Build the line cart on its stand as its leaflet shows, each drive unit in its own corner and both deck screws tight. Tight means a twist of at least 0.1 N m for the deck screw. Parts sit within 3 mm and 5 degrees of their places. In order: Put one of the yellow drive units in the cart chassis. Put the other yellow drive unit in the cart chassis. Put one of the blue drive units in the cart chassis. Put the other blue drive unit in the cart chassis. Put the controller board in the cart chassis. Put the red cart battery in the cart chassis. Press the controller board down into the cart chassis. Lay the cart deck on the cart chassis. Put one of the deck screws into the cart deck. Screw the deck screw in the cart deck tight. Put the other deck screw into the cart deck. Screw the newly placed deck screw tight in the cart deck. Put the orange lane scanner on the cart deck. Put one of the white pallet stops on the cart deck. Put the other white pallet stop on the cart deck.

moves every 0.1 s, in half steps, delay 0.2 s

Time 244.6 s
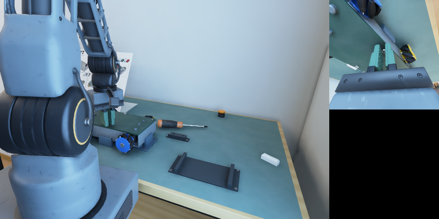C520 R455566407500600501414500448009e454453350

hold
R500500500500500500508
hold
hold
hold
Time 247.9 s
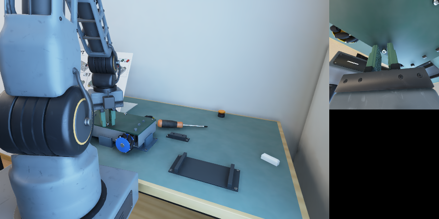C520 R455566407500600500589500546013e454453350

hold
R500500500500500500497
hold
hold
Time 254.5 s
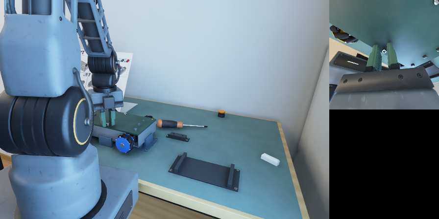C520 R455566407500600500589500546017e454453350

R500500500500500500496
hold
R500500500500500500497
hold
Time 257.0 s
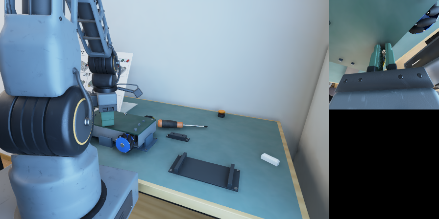C520 R455567407499600501522501402010e454453350

R500500500500576500500
R500500500500578502500
R500500500500578502500
R500500500500578500500
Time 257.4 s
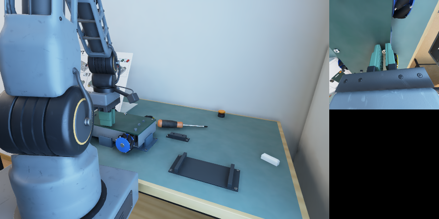C520 R455567407500600501470501404010e454453350

R500500500500576500500
R500500500500578500500
R500500500500560500500
R500500500500528500500
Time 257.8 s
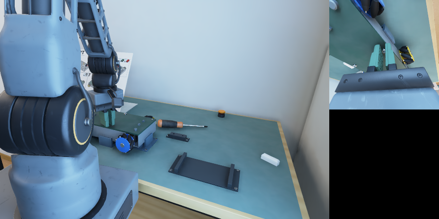C520 R455567407500600501417500444010e454453350

hold
hold
R500500500500500500507
hold
hold
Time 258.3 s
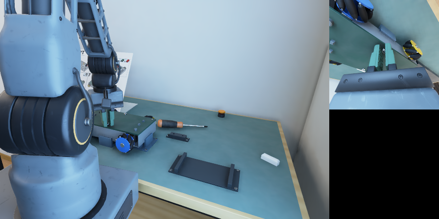C520 R455567407500600501411500455010e454453350

hold
hold
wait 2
R500500500500474500500
R500500500500426500500
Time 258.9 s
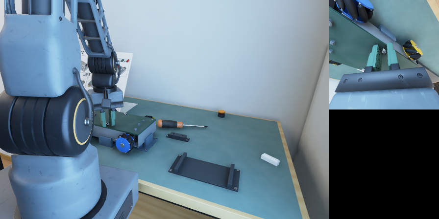C520 R455567407500600501411500455017e454453350

R500500500500394500500
R500500500500384500500
R500500500500382500500
R502500500500382498500
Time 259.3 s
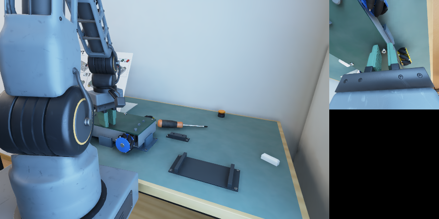C520 R455567407499600501451500413017e454453350

R502500500502384498500
R500500500500384500500
R500500500500384500500
R500500500500382500500
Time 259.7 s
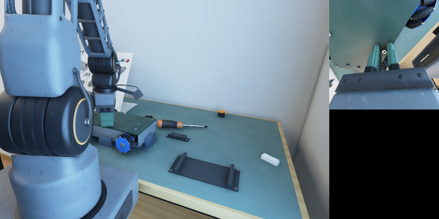C520 R455567407500600501538501407017e454453350

R500500500500384500500
R500500500500384500500
R500500500500382498500
R500500500500384498500
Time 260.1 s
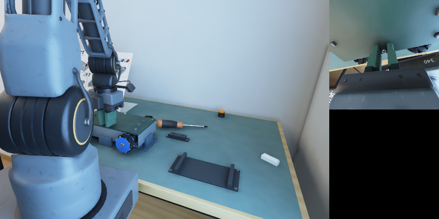C520 R455567407499600500596501472017e454454350

R500500498500410500500
R500500500500458500500
hold
hold
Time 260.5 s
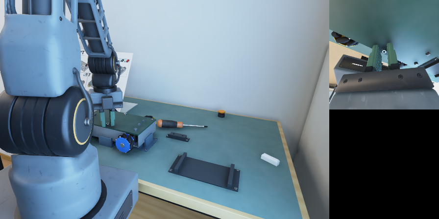C520 R455567407499600500590501544017e454454350

hold
hold
R500500500500500500496
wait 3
R500498500500500500497
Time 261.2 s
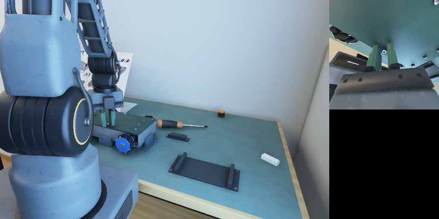C520 R455567407500600500589500545017e454454350

R500498500500500500497
R500500500500500500497
hold
hold
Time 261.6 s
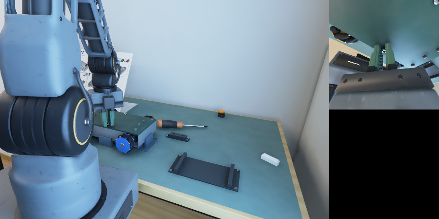C520 R455567407500600500589500545010e454454350

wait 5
R500500500500518500500
R500500500500550500500
R500500500500570500500
R500500500500576502500
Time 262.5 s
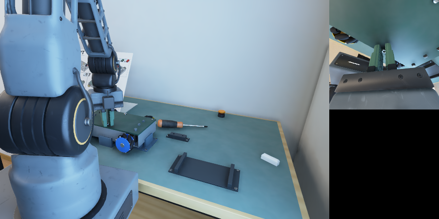C520 R455567407500600500594500535010e454454350

R500500500500578502500
R500500500500578500500
R500500500500578500500
R500500500500576500500
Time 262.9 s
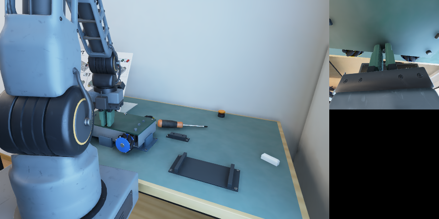C520 R455567407499600500597501477010e454453350

R500500500500578500500
R500500500500578502500
R500500500500578502500
R500500500500578500500
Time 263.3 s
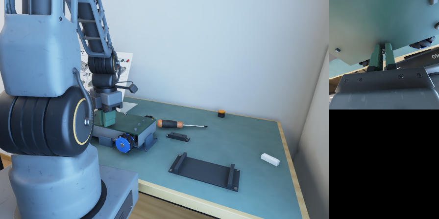C520 R455567407499600501567501426010e454453350

R500500500500576500500
R500500500500576500500
R500500500500578500500
R500500500500578500500
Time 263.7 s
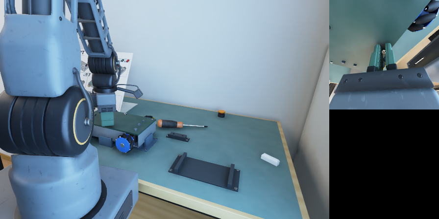C520 R455567407499600501514501401010e454453350

R500500500500578502500
R500500500500578502500
R500500500500578500500
R500500500500576500500
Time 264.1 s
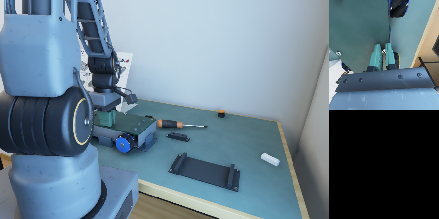C520 R455567407499600501456501410010e454453350

R500500500500576500500
R500500500500560500500
R500500500500528500500
hold
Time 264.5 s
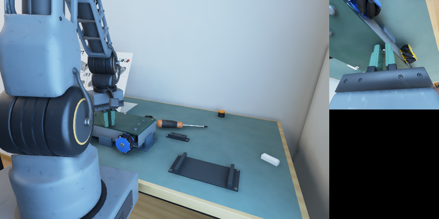C520 R455567407500600501414501449010e454453350

hold
R500500500500500500507
hold
hold
